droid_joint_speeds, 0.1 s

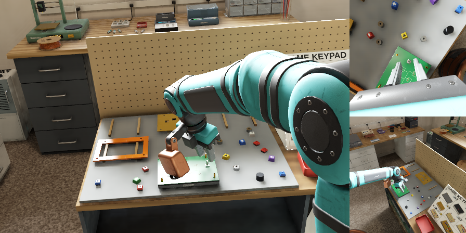R joints 4 7 109 -20 57 -104, 721 -116 810, 12 -30 -95, -94 -35 0, 32. Base. Camera -30 287 1412, 81 -34 -49, -42 -91 -6

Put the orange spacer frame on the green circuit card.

[-0.04, 0.22, -0.38, 0.24, 0.31, 0.32, 0.67, 0.000, 0.000, 0.00]
